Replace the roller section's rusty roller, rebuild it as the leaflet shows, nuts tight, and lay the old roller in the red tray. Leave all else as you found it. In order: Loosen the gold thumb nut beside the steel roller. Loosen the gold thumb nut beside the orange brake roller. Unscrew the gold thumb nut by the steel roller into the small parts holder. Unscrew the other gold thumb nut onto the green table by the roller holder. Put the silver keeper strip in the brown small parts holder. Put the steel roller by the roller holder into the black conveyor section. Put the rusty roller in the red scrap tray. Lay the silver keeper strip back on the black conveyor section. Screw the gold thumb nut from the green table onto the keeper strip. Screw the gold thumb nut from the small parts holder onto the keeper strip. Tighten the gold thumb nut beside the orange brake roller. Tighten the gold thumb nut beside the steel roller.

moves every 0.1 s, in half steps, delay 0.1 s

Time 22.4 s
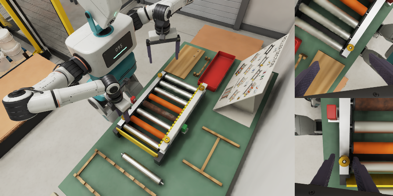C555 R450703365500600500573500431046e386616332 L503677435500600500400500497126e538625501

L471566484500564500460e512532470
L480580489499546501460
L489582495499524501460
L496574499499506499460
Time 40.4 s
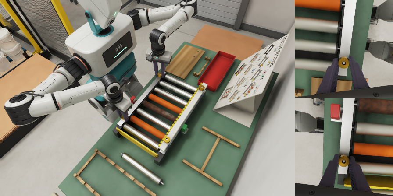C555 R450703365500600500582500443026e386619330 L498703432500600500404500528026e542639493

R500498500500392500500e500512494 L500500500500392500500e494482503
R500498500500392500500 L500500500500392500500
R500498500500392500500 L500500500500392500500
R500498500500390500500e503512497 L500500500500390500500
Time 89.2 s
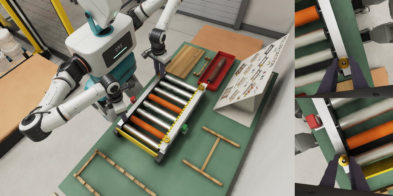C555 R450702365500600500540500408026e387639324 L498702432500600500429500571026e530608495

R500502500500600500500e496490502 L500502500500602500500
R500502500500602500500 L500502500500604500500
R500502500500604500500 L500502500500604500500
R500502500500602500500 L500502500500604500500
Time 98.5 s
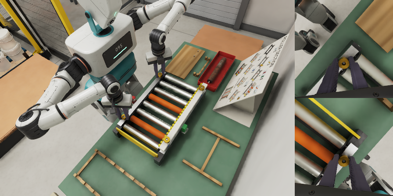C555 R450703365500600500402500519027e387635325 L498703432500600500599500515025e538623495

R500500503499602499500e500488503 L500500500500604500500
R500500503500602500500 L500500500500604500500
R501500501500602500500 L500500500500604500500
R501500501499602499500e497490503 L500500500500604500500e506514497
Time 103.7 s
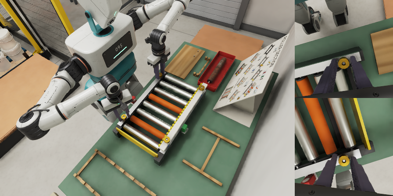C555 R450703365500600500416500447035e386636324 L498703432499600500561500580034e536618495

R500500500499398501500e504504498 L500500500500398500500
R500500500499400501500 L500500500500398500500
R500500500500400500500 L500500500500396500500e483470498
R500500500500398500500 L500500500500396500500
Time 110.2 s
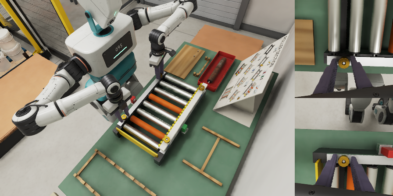C555 R450703365500600500559500581035e386630326 L498703432501600500466500406035e541633493

R500500500500398500500e499506499 L500500500500398500500e496482504
R500500500500398500500 L500500500500398500500
R500500500500398500500 L500500500500398500500
R500502500501398501500e500506497 L500500500500398500500e494482503
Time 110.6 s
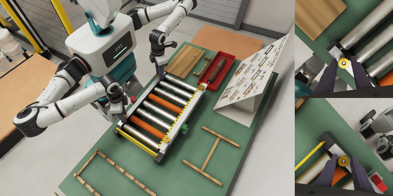C555 R450703365500600500485500599035e386632325 L498703432500600500543500410035e540630494

R501500501501398501500 L500500500500398500500
R500500500500398500500 L500500500500398500500
R500500500500398500500e499506499 L500500500500398500500e494480503
R500500500500398500500 L500500500500398500500
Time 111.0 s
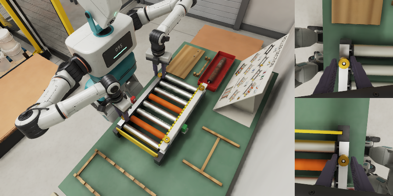C555 R450703365500600500419500559035e387634325 L498703432500600501594500467035e539627494

R500500500500398500500 L500500500500398500500
R500500500500398500500e501506499 L500500500500398500500
R500500500500398500500 L500500500500398500500
R500500500500398500500 L500498500499398499500e489474503
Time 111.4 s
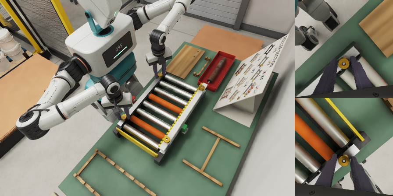C555 R450703365500600500401500484035e387635325 L498703432500600501590500544035e538622494

R500500500500398500500 L500500500500398500500
R500500500500398500500e500502500 L499500499500398500500
R501500499499398501500 L500500500500398500500
R500500500499398501500 L500500500500398500500
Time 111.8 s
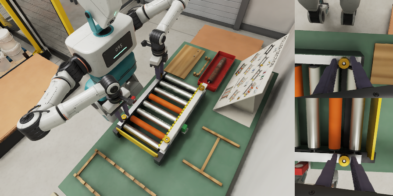C555 R450703365500600500442500419035e386637324 L498703432500600500532500595035e535617495

R500500500500398500500 L500500500500398500500e486472500
R500500500500398500500 L500500500500398500500
R500500500500398500500e499502499 L500500500500398500500
R500500500500422500500 L500500500500422500500
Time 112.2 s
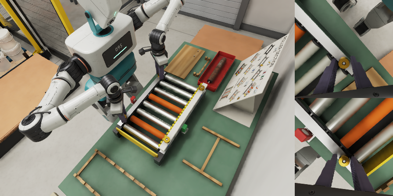C555 R450703365500600500517500401035e387639324 L498703432500600500455500589035e532612495

R500500500500464500500 L500500500500464500500
hold
hold
hold
R500500500500500500465 L500498500500500500465
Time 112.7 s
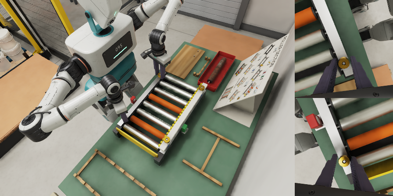C555 R450703365500600500541500409035e387639324 L498703432500600500434500575035e531610495

hold
L500500500
hold
R499500501
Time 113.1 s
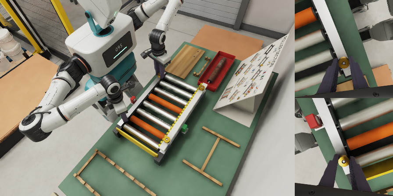C555 R450703365500600500541500409027e387639324 L498703432500600500434500575026e531610495

hold
R499500501500524500500 L500500500500524500500
R499500501500566500500 L500500500500566500500
R499500501500594500500e499492501 L500500500500594500500
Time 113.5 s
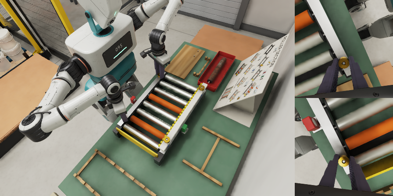C555 R450703365500600500528500404026e387639324 L498703432500600500446500584026e531610495

R499500501500602500500 L500502500500600500500
R499500501500602500500 L500500500500602500500e510520498
R499500501500602500500 L500500500500602500500
R499500501500604500500e499490501 L500500500500602500500
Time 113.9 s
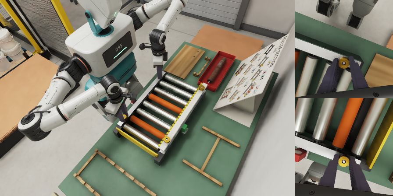C555 R450703365500600500453500412026e387637324 L498703432500600500520500598026e534615495

R499500501500604500500 L500500500500602500500
R499500501500602500500 L500500500500602500500
R499500501500602500500e499492501 L500500500500602500500
R500500503500604500500 L500500500500602500500
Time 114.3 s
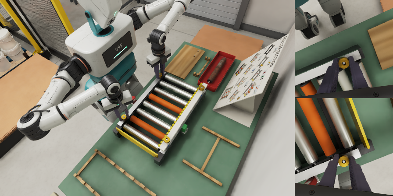C555 R450703365500600500404500471026e387636324 L498703432500600500583500555026e537621495

R500500503500602500500 L500500500500602500500e504514498
R500500503501602499500e499490504 L500500500500602500500
R500500503501602499500 L500500500500602500500
R500500503500602500500 L500500500500602500500
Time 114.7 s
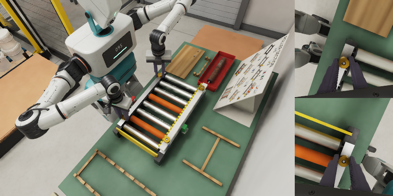C555 R450703365500600500412500548026e387634325 L498703432500600501598500480026e538624494

R500500503500602500500 L500500500500602500500
R501500501501602499500e497490503 L500500500500602500500e504514501
R501500501500602497500 L500500500500602500500
R501500501499602499500 L500500500500602500500
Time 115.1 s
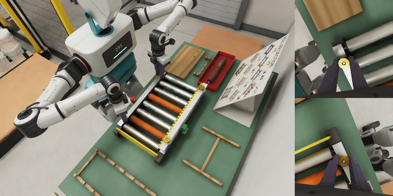C555 R450703365500600500472500596026e386633325 L498703432500600501555500416026e540629494

R501500501500602500500 L500500500500602500500e506516500
R501500501500602500500 L500500500500602500500
R501500501500602500500e500488503 L500500500500602500500e504512501
R501500501499602499500 L500500500499602501500
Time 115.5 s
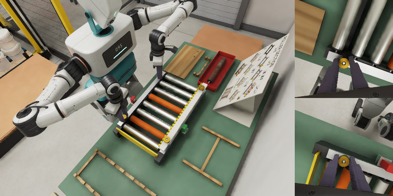C555 R450703365500600500548500588026e386631326 L498703432500600500480500402026e541633493

R500500500499602499500 L500500500500604500500
R500500500500602500500e500490503 L500500500500606500500e503512500
R500500500500602500500 L500502500500606500500
R500500500500604500500 L500502500500606500500
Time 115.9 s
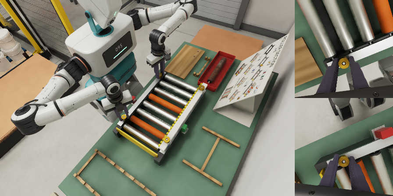C555 R450703365500600500596500529026e386629326 L498703432500600500417500445027e541635493

R500500500500606500500e499488504 L500502500500606500500e503512497
R500500500500608500500 L500500500500604500500
R500500500500606500500 L500500503500606500500
R500500500500580500500 L500500500500582500500
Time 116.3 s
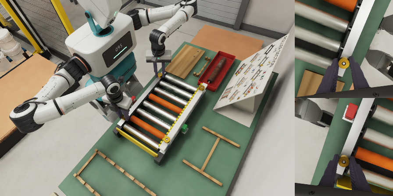C555 R450703365500600500588500452026e386627327 L498703432500600500402500520027e542639493

R499500499500538500500 L500500500500538500500
hold
hold
R499500499500504500519 L500502500500504500520
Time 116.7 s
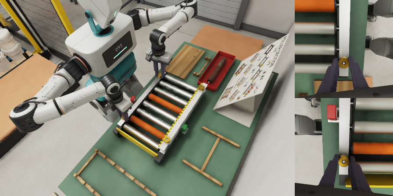C555 R450703365500600500573500432026e386627327 L498703432500600500410500544026e542641493

hold
hold
hold
R500500500
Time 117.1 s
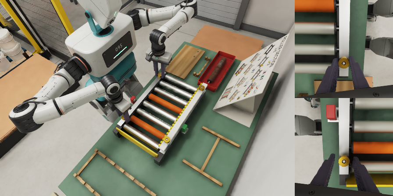C555 R450703365500600500572500431045e386627327 L498704432500600500411500545039e542641493

hold
R500496500 L500496500
R500480500 L500478500
R500460500e496480507 L500458500e492472500
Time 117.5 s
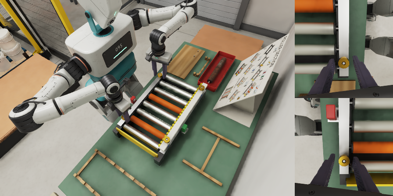C555 R450703365500600500572500431045e386627327 L498703432499600500411500546046e542641493

R500440500e493472510 L500440500e490462499
R501426501 L500426500e492460500
R500422500 L500422500
R499424501 L500424500
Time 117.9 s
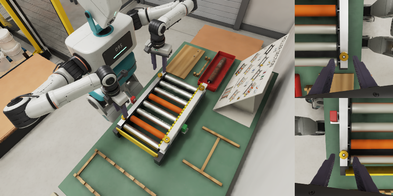C555 R450688365501600500572499431045e384622329 L498688432500600500411500546046e541633493

R500438500 L500438500
R500456500 L500456500
R500478500 L500478500
R500494500
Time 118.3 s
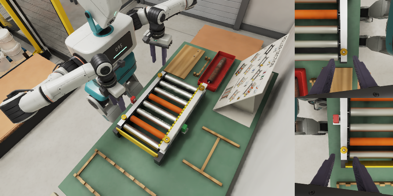C555 R450676365501600500572499431045e383617331 L498676432500600500411500546046e539627493

hold
hold
hold
hold
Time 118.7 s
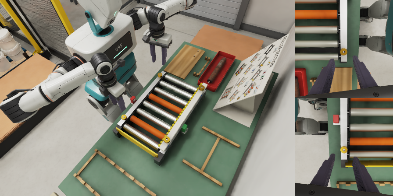C555 R450676365500600500572500431045e383617331 L498676432500600500411500546046e539627493

hold
hold
hold
hold
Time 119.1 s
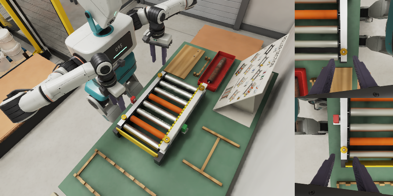C555 R450676365500600500572500431045e383617331 L498676432500600500411500546046e539627493

done
